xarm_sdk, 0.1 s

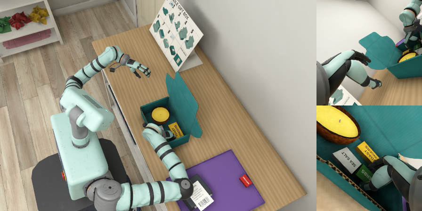R 449 -5 859, -7 0 -100, 100 0 -7, 36, tips 12 14 104, 17 62 105, 3 62 106. L 465 329 1013, 41 -50 -77, -49 59 -64, 60, tips 12 -3 104, 18 -76 105, 3 -76 105. Base. Camera 142 -561 2202, 23 49 -84, 91 -41 1
right.set_servo_cartesian([448.5, -5.0, 859.0, -176.0, 0.2, 90.0])
right.set_gripper_position(375)
right.move_thumb(12.1, 13.9, 104.5)
right.move_index(17.4, 61.9, 105.4)
right.move_middle(3.5, 62.3, 105.5)
left.set_servo_cartesian([465.4, 328.8, 1013.0, -139.9, 0.1, -140.5])
left.set_gripper_position(629)
left.move_thumb(12.4, -3.3, 104.4)
left.move_index(18.0, -75.6, 105.3)
left.move_middle(3.0, -75.6, 105.3)
base.move(0.0, 0.0, 0.0)

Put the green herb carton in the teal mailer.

right.set_servo_cartesian([448.2, -5.2, 858.2, -175.9, 0.1, 90.1])
right.set_gripper_position(396)
right.move_thumb(12.3, 13.6, 104.2)
right.move_index(17.4, 63.9, 105.4)
right.move_middle(3.5, 64.3, 105.5)
left.set_servo_cartesian([465.3, 328.6, 1013.0, -140.0, 0.2, -140.5])
left.set_gripper_position(633)
left.move_thumb(12.5, -3.0, 104.4)
left.move_index(18.0, -75.8, 105.3)
left.move_middle(3.1, -75.8, 105.4)
base.move(0.1, -0.1, 0.0)
